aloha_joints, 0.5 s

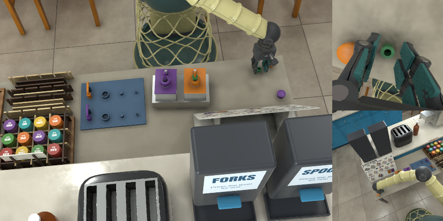R joints 126 -17 57 85 -44 -58 70, 604 362 834, 0 1 -100, 11 -99 -1, 34. Torso joints 479. Camera 1534 -13 2289, -46 -3 -89, 5 100 -5
[2.194, -0.289, 0.992, 1.477, -0.770, -1.006, 1.223, 0.31, 0.479]

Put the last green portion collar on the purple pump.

[2.183, -0.298, 0.975, 1.481, -0.775, -0.983, 1.226, 0.09, 0.480]
